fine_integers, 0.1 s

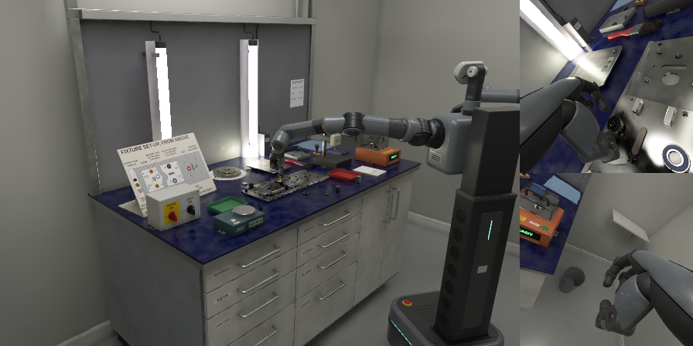R 511 -318 252, 0 1 -100, 98 18 1, 10, tips 17 28 108, 26 65 109, 6 44 75, -13 40 67. L 439 740 57, 0 -3 -100, -100 6 0, 18, tips 18 -23 108, 26 -70 109, 6 -44 74, -13 -40 66. Base. Camera -1495 1313 733, 92 -23 -32, -24 -97 0
51112,-31818,25169,-20058,-24127,-169,1020,1702,2768,10764,2559,6491,10921,560,4386,7489,-1310,4015,6654,43872,74025,5680,21418,-22716,323,1764,1760,-2275,10765,2606,-6973,10870,560,-4403,7450,-1312,-4037,6625,0,0,0

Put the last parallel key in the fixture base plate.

51086,-31860,25169,-20058,-24127,-178,1007,1712,2781,10763,2531,6498,10917,560,4380,7457,-1318,4025,6620,43915,74017,8526,21419,-22723,339,1778,1748,-2243,10726,2604,-6980,10865,560,-4396,7401,-1323,-4014,6673,2,2,0
